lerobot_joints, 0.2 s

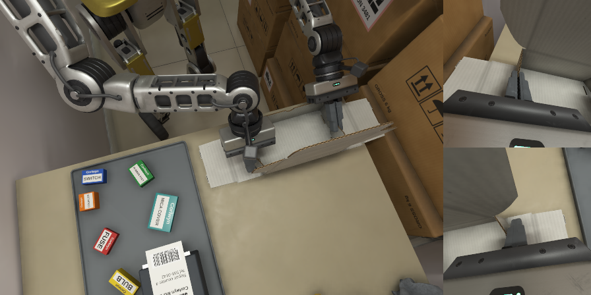R joints 43 12 -55 76 11 -85 72, 565 -113 45, 47 -22 -86, -43 -90 0, 0. L joints 31 19 -37 69 34 -27 -2, 637 121 43, 78 -37 -50, -43 -90 1, 2. Torso joints 467. Base. Camera 607 -250 642, -20 19 -96, 67 74 1
{"right_j1.pos": 43.4, "right_j2.pos": 12.0, "right_j3.pos": -54.9, "right_j4.pos": 75.6, "right_j5.pos": 11.3, "right_j6.pos": -85.1, "right_j7.pos": 71.9, "right_grip.pos": 0, "left_j1.pos": 30.9, "left_j2.pos": 18.9, "left_j3.pos": -36.9, "left_j4.pos": 69.0, "left_j5.pos": 33.7, "left_j6.pos": -26.7, "left_j7.pos": -1.5, "left_grip.pos": 2, "t1.pos": 466.9, "forward.pos": 0.0, "left.pos": 0.0, "turn_left.pos": 0.0}

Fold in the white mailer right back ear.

{"right_j1.pos": 44.6, "right_j2.pos": 7.7, "right_j3.pos": -56.4, "right_j4.pos": 72.8, "right_j5.pos": 11.1, "right_j6.pos": -86.5, "right_j7.pos": 73.8, "right_grip.pos": 0, "left_j1.pos": 30.9, "left_j2.pos": 18.7, "left_j3.pos": -36.8, "left_j4.pos": 68.8, "left_j5.pos": 33.4, "left_j6.pos": -26.8, "left_j7.pos": -1.3, "left_grip.pos": 0, "t1.pos": 466.3, "forward.pos": -0.1, "left.pos": 0.0, "turn_left.pos": 0.0}
